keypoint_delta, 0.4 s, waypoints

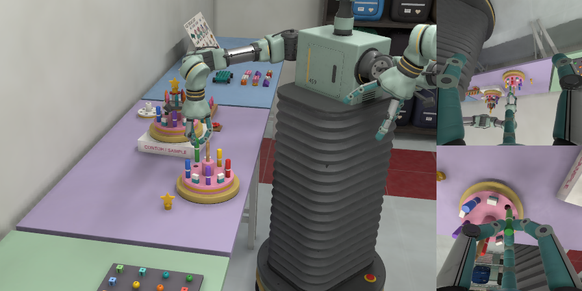R -68 684 1490, 1 100 1, 52 -1 85, 11, tips 0 -14 146, 11 6 146, -12 7 145. L 415 490 1221, -37 91 22, -4 22 -98, 142, tips 0 82 147, 71 -41 147, -71 -41 147. Base. Camera 831, 0 43 90, 100 -1 0

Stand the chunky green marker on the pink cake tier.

R499500497504500507492501488t500512494i483490490m516491491 L499499501501501501501501501 B500500499
